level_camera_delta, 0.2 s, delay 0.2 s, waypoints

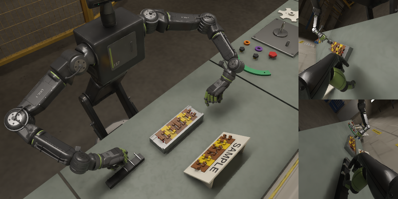R -147 1024 524, 37 93 -3, 70 -25 66, 6, tips 17 32 106, 18 62 108, 7 44 75, -9 40 66, -21 39 60. L 310 1016 864, 8 97 -25, 95 0 32, 32, tips 15 -14 124, 15 -79 125, 7 -43 74, -10 -40 66, -21 -40 59. Base. Camera 1066, -2 75 66, 100 3 0

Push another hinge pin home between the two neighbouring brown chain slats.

R498500499500500501499t500500500i500500500m500500500r500500500l500500498 L500500500500501501501t500500500i500499500m500500500r500500500l500500500 B500500500
